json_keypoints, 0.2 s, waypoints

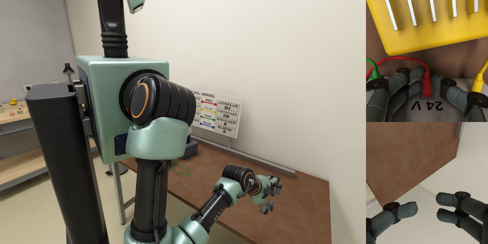R 472 -307 237, 78 -14 -61, 62 26 74, 22, tips 0 -20 130, 12 19 131, -12 20 131. L 361 672 56, 5 1 -100, -10 100 0, 10, tips 0 14 145, 12 -12 146, -12 -13 146. Base. Camera -76 -526 717, 51 77 -38, 84 -55 2
{"right": {"points": [378.3, -290.4, 310.1, 458.9, -312.9, 221.6, 485.1, -301.8, 252.7], "thumb": [0.0, -20.0, 129.8], "index": [11.5, 18.9, 130.8], "middle": [-11.5, 19.5, 130.9]}, "left": {"points": [355.3, 671.7, 175.6, 360.0, 687.2, 55.7, 362.9, 657.6, 55.7], "thumb": [0.0, 14.3, 144.8], "index": [11.5, -11.8, 145.8], "middle": [-11.5, -13.2, 146.1]}, "base": [0.0, 0.0, 0.000]}

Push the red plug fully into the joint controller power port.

{"right": {"points": [378.3, -290.6, 310.0, 459.0, -313.0, 221.6, 485.2, -302.0, 252.7], "thumb": [0.0, -20.3, 129.0], "index": [11.5, 19.0, 130.1], "middle": [-11.5, 19.2, 130.7]}, "left": {"points": [355.7, 671.7, 178.1, 358.9, 703.1, 58.3, 365.0, 641.7, 58.2], "thumb": [0.0, 30.3, 145.4], "index": [11.5, -29.4, 146.1], "middle": [-11.5, -29.0, 146.3]}}
